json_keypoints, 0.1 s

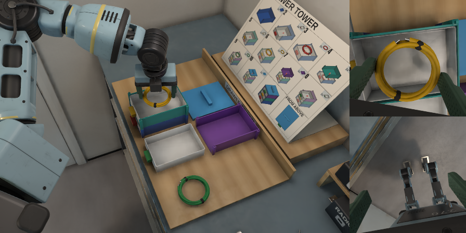R 364 34 1188, 0 0 -100, 0 -100 0, 110. L 257 632 967, -5 17 -98, 96 29 0, 89. Camera 466 34 1644, -15 61 -78, 97 25 0
{"right": {"points": [363.5, 33.5, 1308.1, 363.6, 98.5, 1188.1, 363.7, -31.5, 1188.1]}, "left": {"points": [263.4, 611.7, 1085.4, 309.6, 647.2, 967.2, 205.3, 616.0, 967.2]}}

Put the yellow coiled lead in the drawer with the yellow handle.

{"right": {"points": [363.5, 33.2, 1308.1, 363.7, 98.2, 1188.2, 363.7, -31.8, 1188.1]}, "left": {"points": [263.1, 612.6, 1081.4, 304.6, 646.7, 963.2, 209.8, 618.4, 963.2]}}
